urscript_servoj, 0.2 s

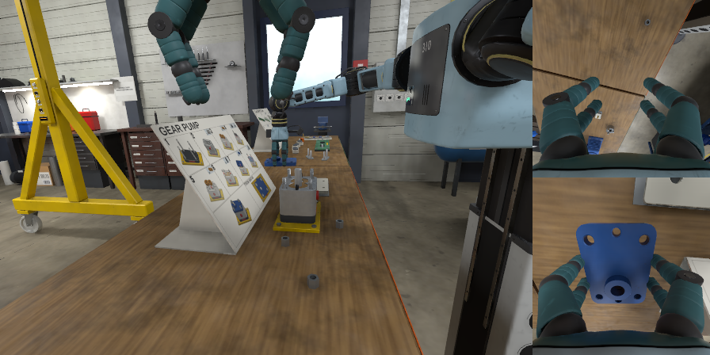R joints 91 70 -102 94 -91 79 110, 477 -389 77, 1 -1 -100, -8 100 -1, 81, tips 19 -54 132, 19 44 131, -19 44 132, -19 -54 132. L joints 119 81 -91 111 -75 115 -131, 380 375 311, 0 0 -100, -96 -27 0, 57, tips 18 37 131, 19 -36 131, -19 -37 131, -19 37 131. Torso joints 754. Base. Camera 305 603 294, 22 -94 -27, -98 -22 -5
servoj([1.5798, 1.2241, -1.7740, 1.6487, -1.5946, 1.3722, 1.9229]) # right
rq_move(70) # right
set_thumb([0.019, -0.054, 0.132]) # right
set_index([0.019, 0.044, 0.131]) # right
set_middle([-0.019, 0.044, 0.132]) # right
set_ring([-0.019, -0.054, 0.132]) # right
servoj([2.0843, 1.4067, -1.5813, 1.9286, -1.3037, 2.0029, -2.2864]) # left
rq_move(125) # left
set_thumb([0.018, 0.037, 0.131]) # left
set_index([0.019, -0.036, 0.131]) # left
set_middle([-0.019, -0.037, 0.131]) # left
set_ring([-0.019, 0.037, 0.131]) # left
set_torso([0.754])
set_base([0.000, 0.000, 0.0000])

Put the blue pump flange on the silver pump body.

servoj([1.6190, 1.1930, -1.7659, 1.8337, -1.5957, 1.4203, 1.8744]) # right
rq_move(103) # right
set_thumb([0.019, -0.027, 0.132]) # right
set_index([0.019, 0.003, 0.122]) # right
set_middle([-0.019, 0.003, 0.121]) # right
set_ring([-0.019, -0.011, 0.128]) # right
servoj([2.0829, 1.4102, -1.5822, 1.9320, -1.3053, 2.0000, -2.2873]) # left
rq_move(122) # left
set_index([0.019, -0.037, 0.131]) # left
set_torso([0.755])
set_base([0.000, 0.000, 0.0001])
